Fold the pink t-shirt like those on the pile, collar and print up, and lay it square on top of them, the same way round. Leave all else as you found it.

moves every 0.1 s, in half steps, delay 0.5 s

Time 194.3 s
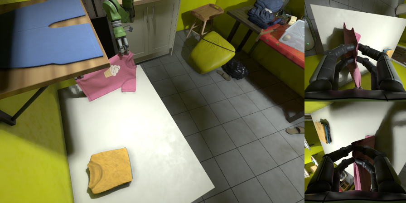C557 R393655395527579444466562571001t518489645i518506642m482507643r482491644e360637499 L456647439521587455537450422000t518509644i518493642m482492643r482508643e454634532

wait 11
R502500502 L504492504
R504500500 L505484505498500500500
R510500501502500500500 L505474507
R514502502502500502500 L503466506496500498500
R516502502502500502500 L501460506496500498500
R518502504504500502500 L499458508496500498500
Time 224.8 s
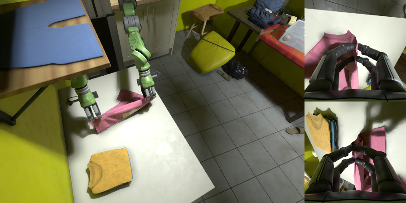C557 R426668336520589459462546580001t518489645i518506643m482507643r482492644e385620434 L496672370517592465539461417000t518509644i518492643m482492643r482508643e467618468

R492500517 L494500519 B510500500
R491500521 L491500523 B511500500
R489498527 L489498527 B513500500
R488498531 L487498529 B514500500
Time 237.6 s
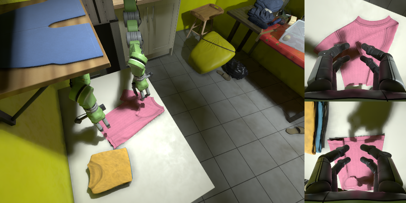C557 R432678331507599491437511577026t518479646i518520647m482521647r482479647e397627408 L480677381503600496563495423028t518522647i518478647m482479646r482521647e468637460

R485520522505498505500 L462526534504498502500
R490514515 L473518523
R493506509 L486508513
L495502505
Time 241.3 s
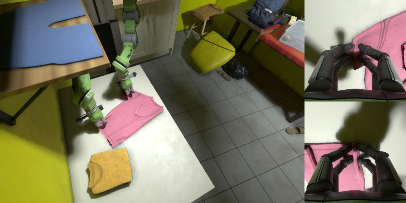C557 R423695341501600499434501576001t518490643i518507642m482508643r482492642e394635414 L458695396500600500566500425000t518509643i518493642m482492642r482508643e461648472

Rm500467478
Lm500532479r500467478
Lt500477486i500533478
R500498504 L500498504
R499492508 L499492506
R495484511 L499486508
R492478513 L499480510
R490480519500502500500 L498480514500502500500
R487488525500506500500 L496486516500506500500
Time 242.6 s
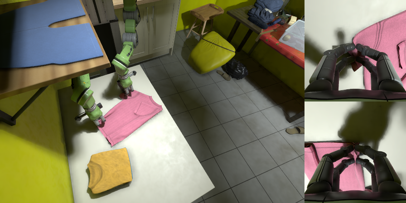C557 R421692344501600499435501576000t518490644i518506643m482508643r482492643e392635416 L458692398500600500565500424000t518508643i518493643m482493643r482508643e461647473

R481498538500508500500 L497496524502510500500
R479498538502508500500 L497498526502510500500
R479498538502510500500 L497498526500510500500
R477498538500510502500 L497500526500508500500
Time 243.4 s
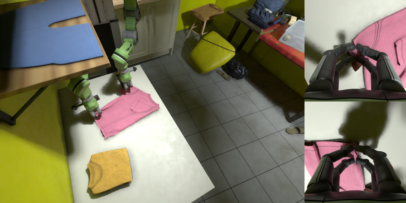C557 R414691357501600500445501584000t518490644i518506643m482508643r482492643e387641429 L456690407500600500555500416000t518508643i518493643m482493643r482508643e461647481

R494498513500502500500 L497498508
hold
hold
hold
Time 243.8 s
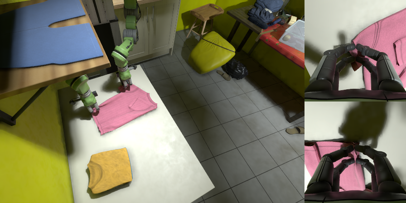C557 R410690364500600500450501586000t518490644i518506643m482508643r482492643e384643435 L456690411500600500550500414000t518508643i518493643m482493643r482508643e461648485

hold
hold
hold
hold
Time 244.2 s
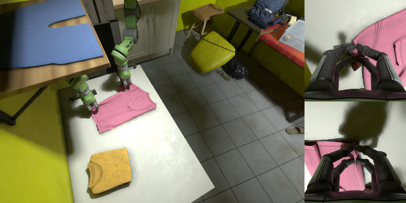C557 R410690365500600500450501587000t518490644i518506643m482508643r482492643e383643437 L455690412500600500549500413000t518508643i518493643m482493643r482508643e461648486

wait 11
R498496500502500502500 L500494502
R498494500504500502500 L500488500502500502500
R502490500506500503500 L502482498506500503500
R504488500507502505500 L505476493507500505500
R504486496509500505500e508490487 L508470487507500505500e503462470
R507488493513500508500 L512466481509500505500
R508488487515500508500 L517466474509500505500
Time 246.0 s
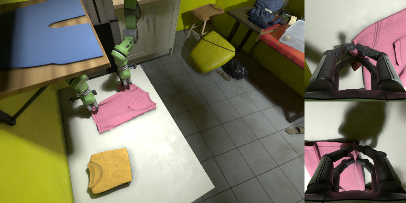C557 R409690365499600501450499587000t518490644i518506643m482508643r482492643e384642436 L455689412499600501549501413000t518508643i518493643m482493643r482508643e461647485

R508488485515500508500r500533479 L520470466511500505500
R510488483513500508500 L525470459511500505500
R510490483513500508500 L527474455509500507500
R512494481513500508500i500467478 L532480451509500507500
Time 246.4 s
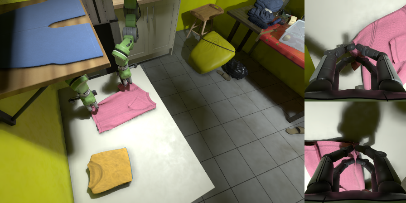C557 R410688364496600508451491587000t518491644i518506643m482508643r482492643e386639431 L457683409496600507549508413000t518508643i518493643m482493643r482508643e462640480

R512498481513500508500 L534488448509500505500
R514500480513500510500 L532498447509500505500
R514502480513500510500e527458445 L530508451509500507500
R514504482513500508500 L529514455509500507500
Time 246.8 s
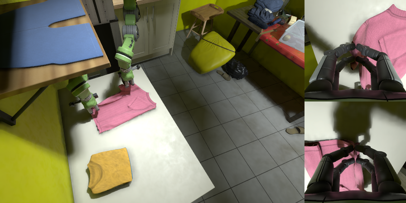C557 R412686361490598519452479585000t518491644i518506643m482508643r482493643e390632421 L462678401492599515549517414000t518508643i518493643m482493643r482508643e464631467

R512506483513500508500e514482469 L527518457509500505500e522450434
R510510485513500508500 L523522462509500505500
R510512487513500508500e527462441 L520526466507500505500e512474463
R509512489513500508500 L517530472507500505500
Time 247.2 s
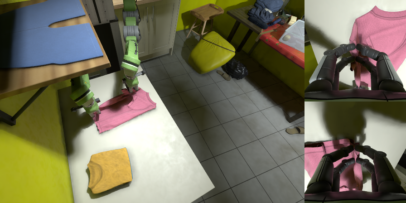C557 R415686356484594529453467582000t518491644i518506643m482508643r482493643e396624410 L468677390487596523548526416000t518508643i518493643m482493643r482508643e468625452

R507512495511500507500 L514532480507500505500
R502506498 L510528487
R500506504t500524486 L509530495
R497506508i500467477 L504522500
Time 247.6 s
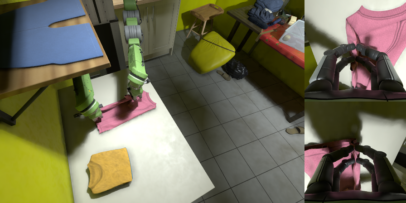C557 R417689353478590538456456578000t518491644i518506643m482508643r482493643e401618399 L473682382483594531546535419000t518508643i518493643m482492643r482508643e472617439

Rm500466477e501490494 L502514504
hold
R500498504
hold
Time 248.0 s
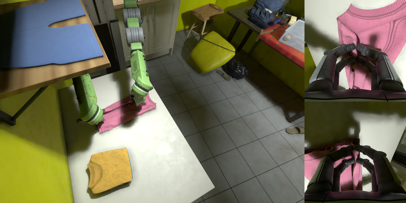C557 R418691352475587543457450575000t518491644i518506643m482508643r482493643e404613393 L476689378481592535545540420000t518508643i518493643m482492643r482508643e475615432

hold
R497496508
hold
L499496506
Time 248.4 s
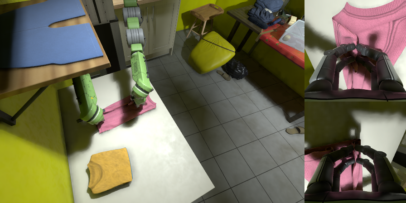C557 R418692352475587543457450575000t518491644i518506643m482508643r482493643e404612392 L476691378481592534545539420000t518508643i518493643m482492643r482508643e475616432

L499496508
hold
hold
hold
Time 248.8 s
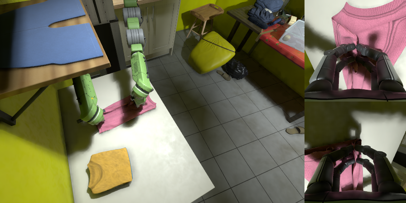C557 R418692352475587543457450575000t518491644i518506643m482508643r482493643e404612392 L476691378481592534545539420000t518508643i518494643m482492643r482508643e475616432

hold
hold
hold
hold
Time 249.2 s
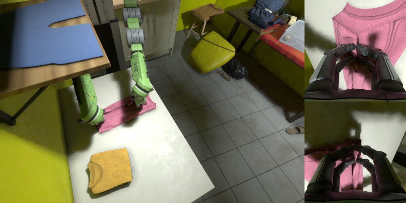C557 R418692352475587543457450576000t518491644i518506643m482508643r482493643e404612392 L476691378481592534545539420000t518508643i518494643m482492643r482508643e475617432

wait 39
L502496500
L505496495498500500500
L507496493496500498500
L507498495494500497500
L504498498
hold
L500498504
hold
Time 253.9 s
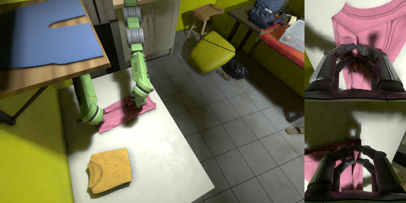C557 R418692352475587543457450576000t518491644i518506643m482508643r482493643e404612392 L476690377482593533546538419000t518508644i518494643m482492643r482508643e475616431

hold
hold
R500496504498500498500 L502498502498500500500
R500496500493500495500t500519490i500473483m500472483r500526484 L502498500496500498500t500482490i500525485m500526485r500474485
R503496494489500493500t500505498i500491496m500490496r500508497 L507496495493500495500t500497498i500507497m500508497r500492497
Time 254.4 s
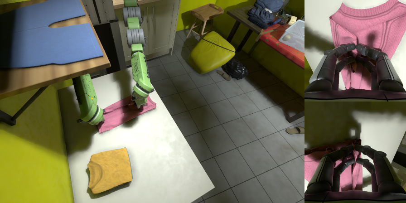C557 R418692352475587543457450576000t518491644i518506643m482508643r482493643e404612392 L477691376482593531546536419000t518508644i518494643m482492643r482508643e475616431

R505494495485500492500t500493502i500509502m500507502r500492503 L509494489489500493500t500510502i500489503m500490503r500510503
R507488489483500492500t500490503i500513504m500511503r500488504 L510492485485500492500t500513503i500485504m500486503r500513503
R507486491483500490500t500490503i500515504m500512503r500486504 L510488485483500492500t501513503i500483504m500485503r500515503
R509480489479500488500t500495502i500508502m500507502r500493502 L512480485483500490500t500505502i500492502m500492502r500508502
R507476493477500487500t500499500i500502500m500502500r500498500 L512474487483500490500t500501500m500498500r500502500
